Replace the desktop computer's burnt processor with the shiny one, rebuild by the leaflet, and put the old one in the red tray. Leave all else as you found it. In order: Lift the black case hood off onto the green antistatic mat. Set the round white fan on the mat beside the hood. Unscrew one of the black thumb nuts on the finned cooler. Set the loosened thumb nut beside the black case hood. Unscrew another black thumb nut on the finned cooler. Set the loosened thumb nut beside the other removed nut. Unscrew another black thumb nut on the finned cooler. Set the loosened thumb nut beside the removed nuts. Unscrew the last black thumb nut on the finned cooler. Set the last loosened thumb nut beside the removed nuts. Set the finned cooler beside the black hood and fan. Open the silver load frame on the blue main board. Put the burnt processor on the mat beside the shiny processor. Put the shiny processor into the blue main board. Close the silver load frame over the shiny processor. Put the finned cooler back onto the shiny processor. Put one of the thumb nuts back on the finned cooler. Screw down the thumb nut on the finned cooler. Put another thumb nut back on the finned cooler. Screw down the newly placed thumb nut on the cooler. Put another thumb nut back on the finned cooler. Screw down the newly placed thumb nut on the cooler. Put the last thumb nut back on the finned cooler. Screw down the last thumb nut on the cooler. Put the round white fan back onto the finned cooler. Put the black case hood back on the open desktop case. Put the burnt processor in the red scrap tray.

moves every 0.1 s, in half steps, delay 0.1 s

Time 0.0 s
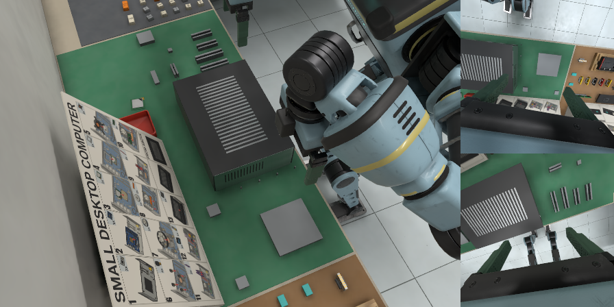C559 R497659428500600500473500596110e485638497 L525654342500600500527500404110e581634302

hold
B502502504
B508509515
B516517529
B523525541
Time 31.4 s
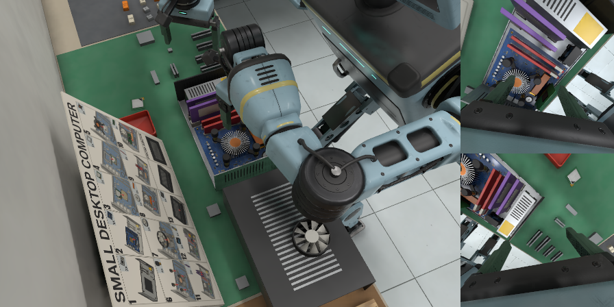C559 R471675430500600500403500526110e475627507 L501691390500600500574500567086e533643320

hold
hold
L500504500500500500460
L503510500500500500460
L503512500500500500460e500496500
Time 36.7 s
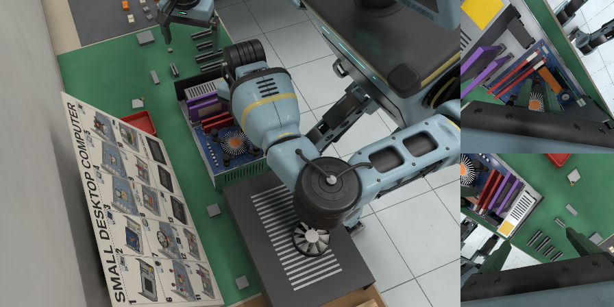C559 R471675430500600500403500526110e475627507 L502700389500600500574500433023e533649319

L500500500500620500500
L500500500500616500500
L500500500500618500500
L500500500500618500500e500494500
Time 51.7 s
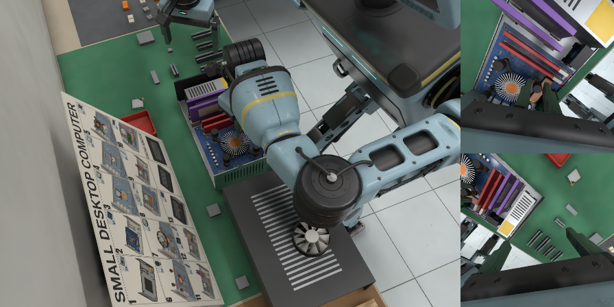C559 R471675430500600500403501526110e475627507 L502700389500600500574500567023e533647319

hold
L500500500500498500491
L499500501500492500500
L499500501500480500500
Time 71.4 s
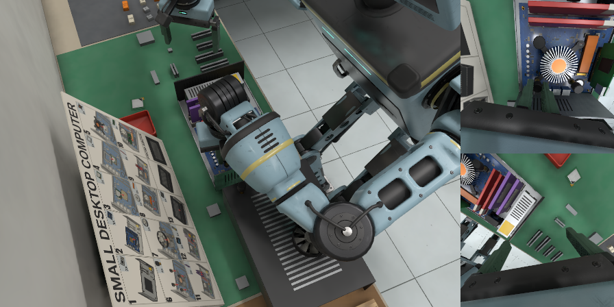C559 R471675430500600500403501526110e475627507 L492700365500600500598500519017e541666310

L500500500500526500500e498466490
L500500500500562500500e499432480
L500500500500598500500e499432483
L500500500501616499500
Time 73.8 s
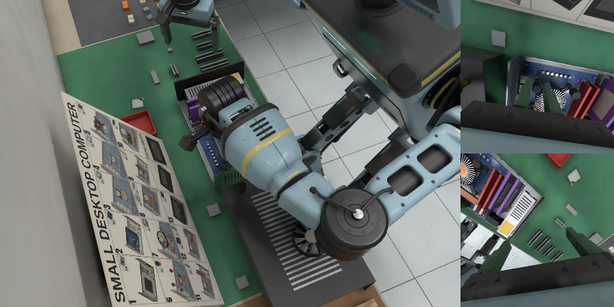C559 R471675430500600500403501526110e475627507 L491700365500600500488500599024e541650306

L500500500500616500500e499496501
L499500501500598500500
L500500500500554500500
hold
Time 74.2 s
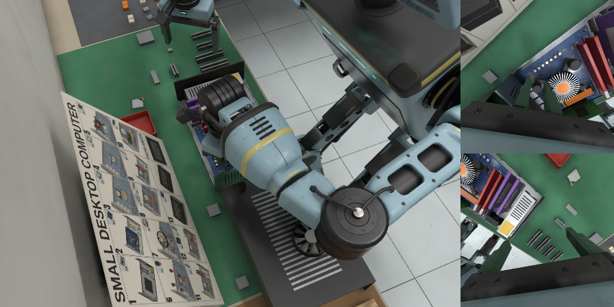C559 R471675430500600500403501526110e475627507 L491700365500600500551500586024e541649306

L500500500500502500500
L500500500
hold
L500500500500496500490
L500500500500488500500
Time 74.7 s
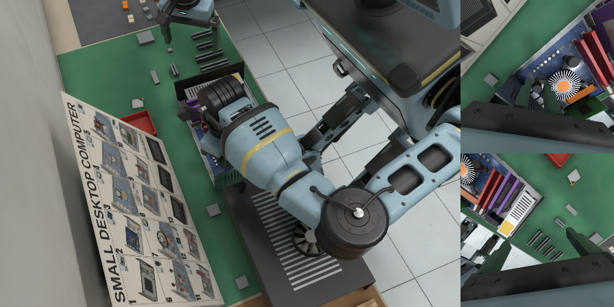C559 R471675430500600500403501526110e475627507 L491700365500600500551500586021e541649306

L500500500500466500500
L500500500500428500500e501500499
L500500500500398500500
L500500500500384500500e499502501
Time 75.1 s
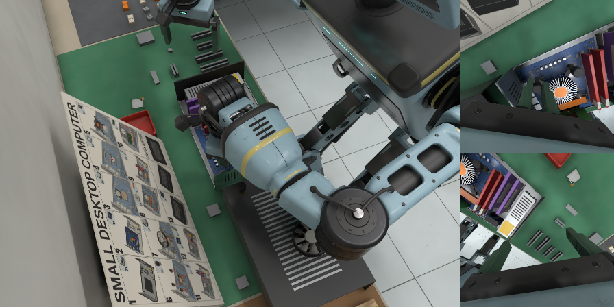C559 R471675430500600500403501526110e475627507 L491700365500600500506500600017e541650306

L500500500500382500500
L500500500500384500500e499502501
L501502501500384500500
L501502501500384500500e500500500
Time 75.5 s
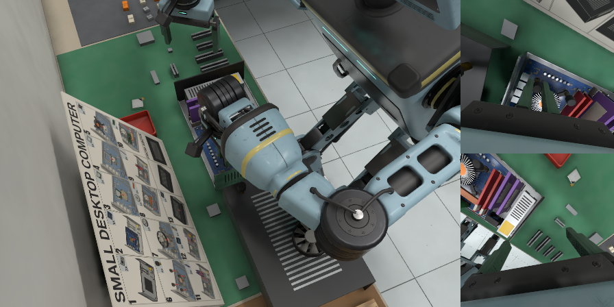C559 R471675430500600500403501526110e475627507 L492700365500600500427500569017e541650306

L500502503500386500500
L500502503500386500500
L500500503500384500500e500502500
L500502503500382500500
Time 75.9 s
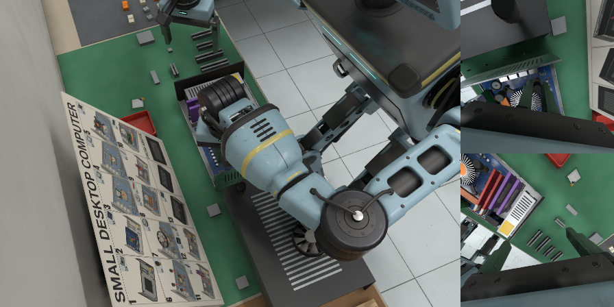C559 R471675430500600500403500526110e475627507 L492700365500600500400500491017e541651306

L499502501500382500500
L499502501500382500500e500504500
L499502501500382500500
L499502501500382500500
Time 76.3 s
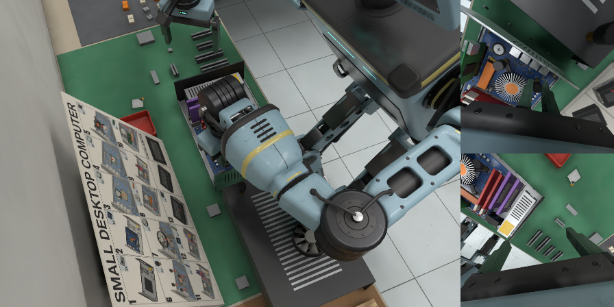C559 R472675430500600500403500526110e475627507 L492700365500600500443500418017e541652306

L499502501500382500500e500502500
L496502502500380500500
L496502502499380501500
L497502500499380501500
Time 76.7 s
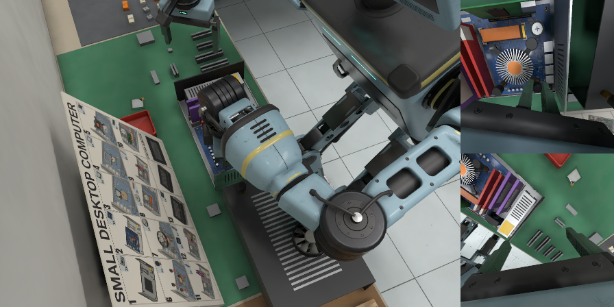C559 R472675430500600500403500526110e475628507 L492700365500600500527500404017e541653306

L497502500500384500500e500502500
L497502500500384500500
L499502499499380501500
L497502497499378501500
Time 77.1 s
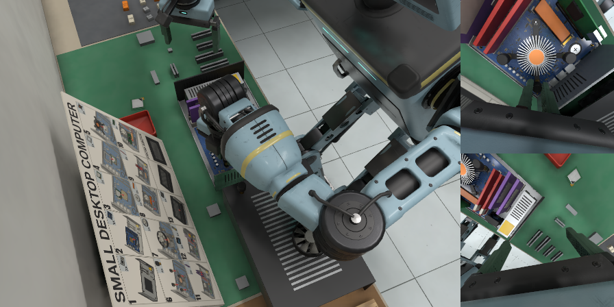C559 R471675430500600500403500526110e475628507 L492700365500600500591500459017e541654307

L497502497500380500500
L499502499500416500500e503500497
L499502499500462500500
hold
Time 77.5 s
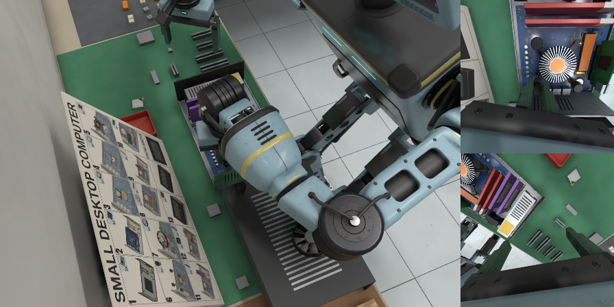C559 R471675430500600500403500526110e475627507 L492700365500600500598500518017e541654307

hold
L499502499500510500515
L499502499500526500506
L499502499500564500500
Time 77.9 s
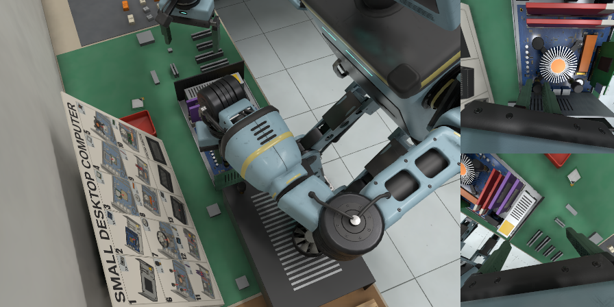C559 R471675430500600500403501526110e475627507 L492700365500600500599500510024e541655307

L500500500500600500500
L500500500500616500500
L500500500500620500500e500492500
L500500500500622500500
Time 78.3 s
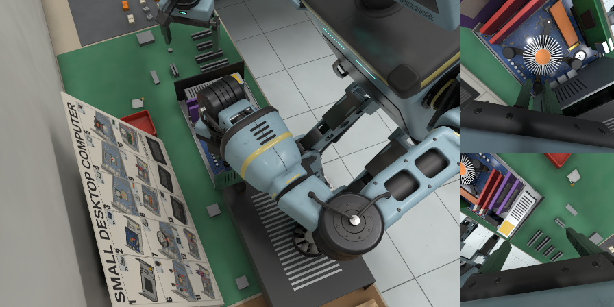C559 R471675430500600500403501526110e475627507 L492700365500600500577500436023e541654307

L500498500500620500500
L500500500500620500500e501488496
L500500500500620500500
L501500499500618500500
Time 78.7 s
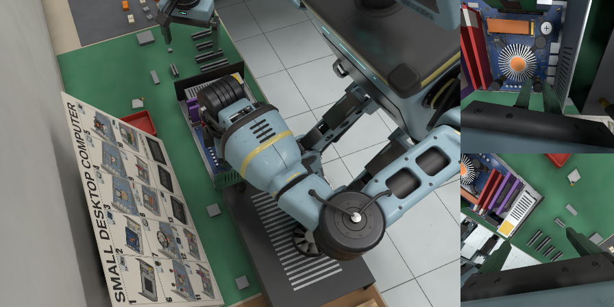C559 R471675430500600500403501526110e475628507 L492700365500600500498500400023e541652306

L500500500500616500500
L500500500500614500500
L500500500500614500500e500492500
L500500500500616500500
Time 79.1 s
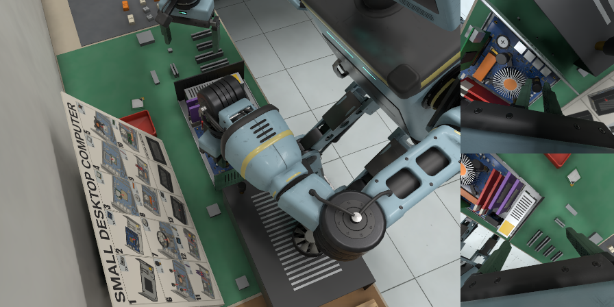C559 R471675430500600500403501526110e475627507 L492700365500600500423500436023e541652306

L500500500500614500500
L500500500500616500500e499496501
L500500500500614500500
L500500500500616500500
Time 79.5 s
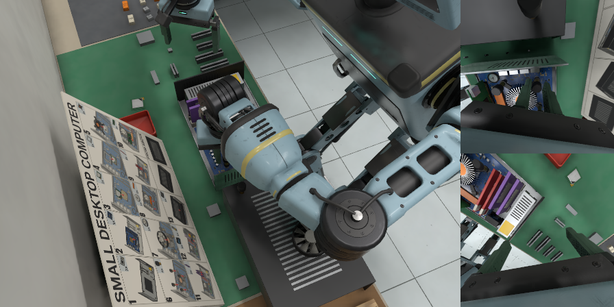C559 R471675430500600500403501526110e475627507 L492700365500600500401500516023e541651306

L500502500500614500500e501492496
L500500500500616500500
L500500500500614500500
L500498500500614500500
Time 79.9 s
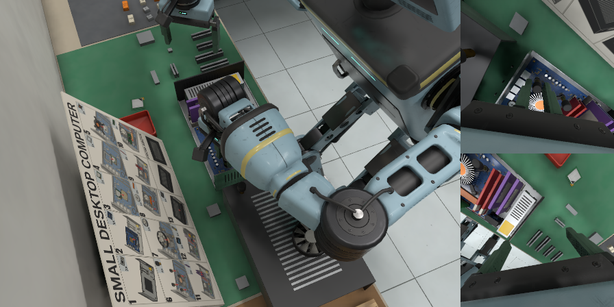C559 R471675430500600500403501526110e475628507 L492700365500600500438500578023e541650306

L500500500500614500500e501496499
L499500501500616500500
L499500499500616500500
L499500499500602500500e501496499
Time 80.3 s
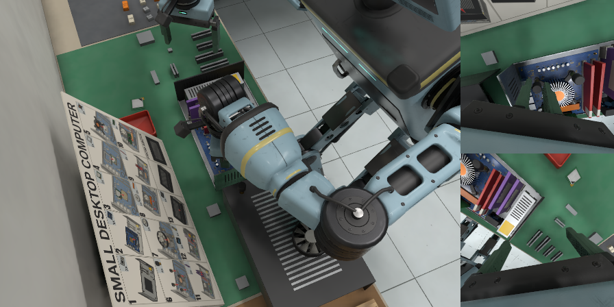C559 R471675430500600500403500526110e475628507 L491700365500600500518500598023e541649306

L500500500500558500500
hold
hold
hold
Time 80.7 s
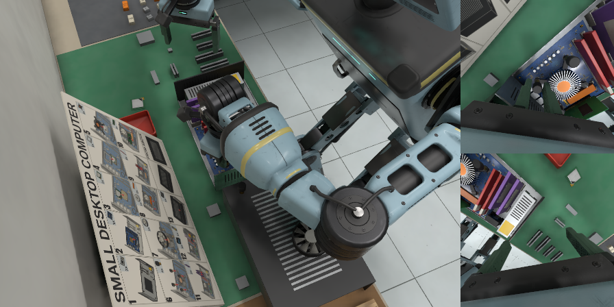C559 R471675430500600500403501526110e475628507 L491700365500600500552500585023e541649306

L500500500500490500490
L500500500500476500500
L501500499500440500500
L501500499500404500500
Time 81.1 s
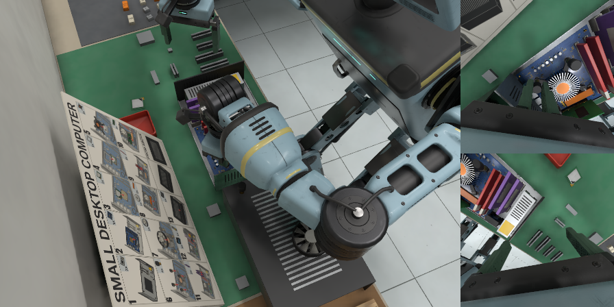C559 R471675430500600500403501526110e475628507 L492700365500600500532500595017e541649306

L501500499500388500500e501498499
L500500500500386500500
R500500500 L500500500500386500500
L501500501500386500500
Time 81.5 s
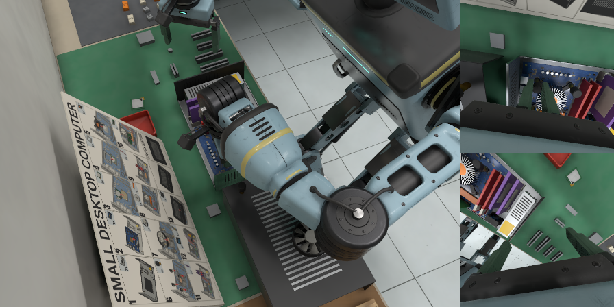C559 R471675430500600500403501526110e475627507 L492700365500600500452500587017e541650306

L501500501500384500500e500500500
L501500501500384500500
L501500501500386500500
L501500501500384500500e500502500
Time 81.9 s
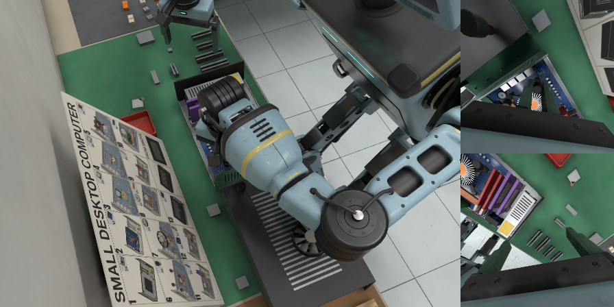C559 R471675430500600500403501526110e475627507 L492700365500600500402500521017e541651306

L500500503500384500500
L499500501500386500500
L499500501500384500500e499502501
L499500501500382500500
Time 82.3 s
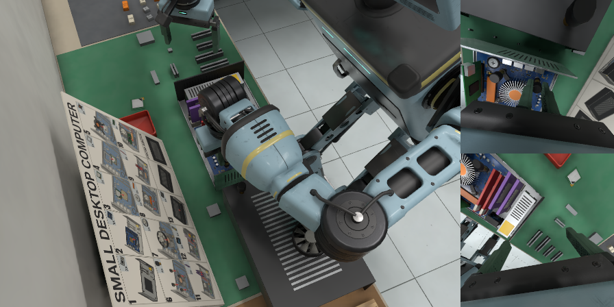C559 R471675430500600500403500526110e475628507 L492700365500600500420500440017e541651306

L499500501500380500500
L497498500500380500500e500500500
L497498500500378500500
L497498500500378500500
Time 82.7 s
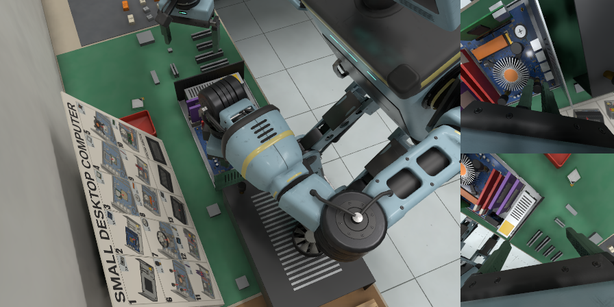C559 R471675430500600500403500526110e475628507 L492700365500600500496500400017e541652306

L497498500500378500500
L499498499500380500500e501500499
L497498497500380500500
L497498497500382500500
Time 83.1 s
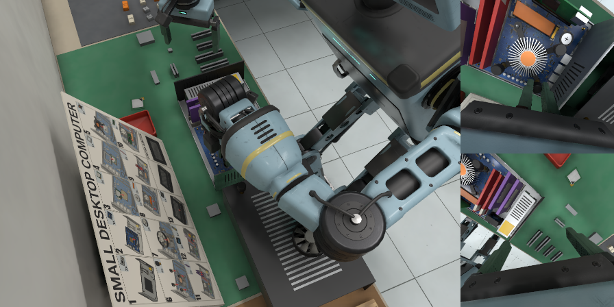C559 R471675430500600500403500526110e475628507 L492700365500600500575500434017e541653306

L499496499500384500500
L499496499500386500500
L500496497500400500500e500500500
L500496497500440500500
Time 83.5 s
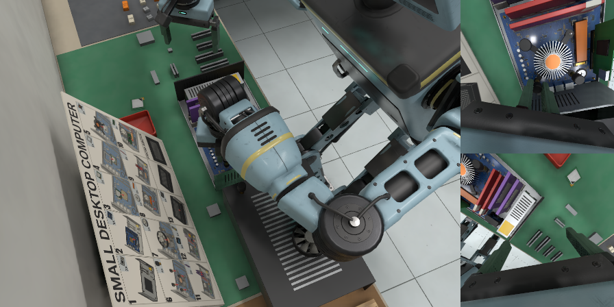C559 R471675430500600500403501526110e475628507 L492700365500600501599500510017e541655306

hold
hold
L500500500
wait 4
L500498497500510500515
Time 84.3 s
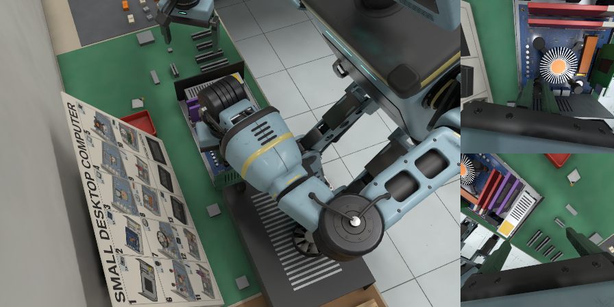C559 R471675430500600500403501526110e475628507 L492700365500600501598500519017e541655306

L500498497499526499506
L500498500500562500500
L500500500500598500500
L500500500500616500500e500492500
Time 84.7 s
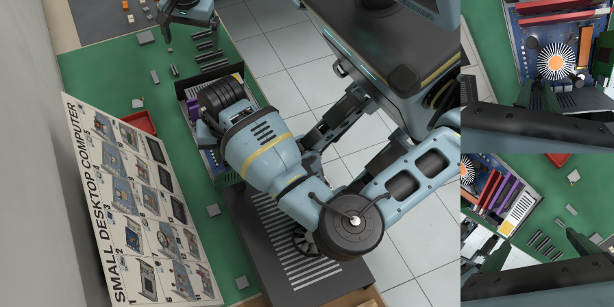C559 R471675430500600500403501526110e475628507 L492700365500600500600500495023e541655307

L500500500500622500500
L499500501500620500500
L500500500500616500500e499490499
L500500500500614500500
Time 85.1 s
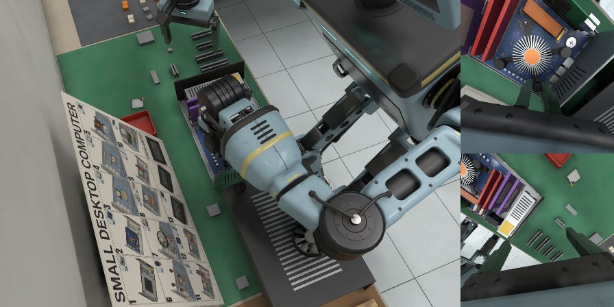C559 R471675430500600500403501526110e475628507 L492700365500600500552500415023e541653306

L500500500500614500500
L500500500500618500500
L500500500500620500500e501492499
L500500500500620500500
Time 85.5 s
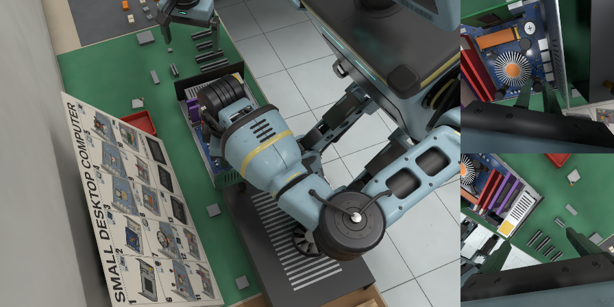C559 R471675430500600500403500526110e475628507 L492700365500600500469500405023e541652306

L500500500500620500500
L500502500500620500500e500496500
L500500500500616500500
L500500500500616500500
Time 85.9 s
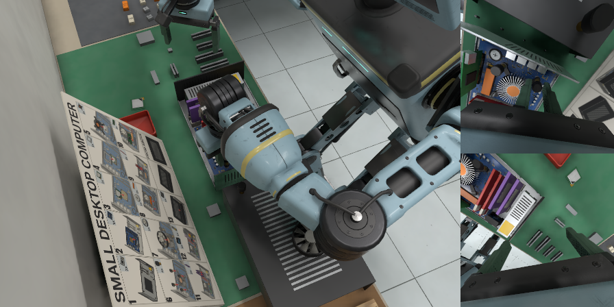C559 R471675430500600500403501526110e475627507 L492700365500600500407500463023e541651306

L501500501500614500500e501492496
L500498500500616500500
L500498500500616500500
L499498499500614500500
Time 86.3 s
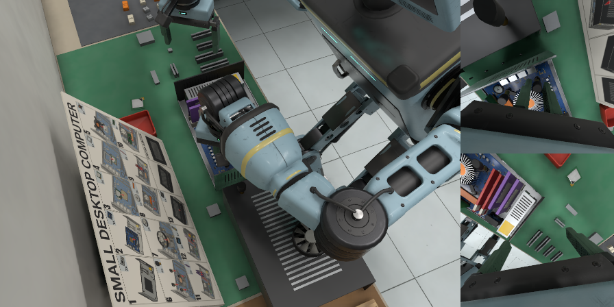C559 R471675430500600500403501526110e475628507 L492700365500600500411500546023e541650306

L500500500500614500500e503494497
L500500500500616500500
L500500500500616500500
L500502500500616500500
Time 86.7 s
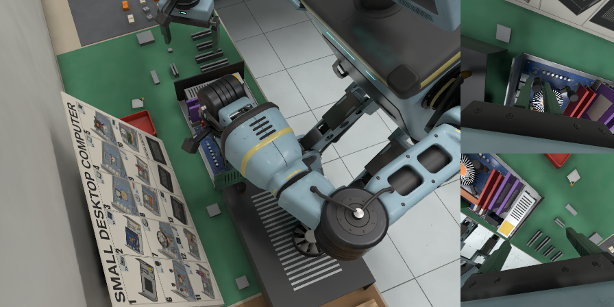C559 R471675430500600500403500526110e475628507 L492700365500600500476500597023e541650306

L500500500500614500500e501494499
L500500500500600500500
L500498500500560500500
hold
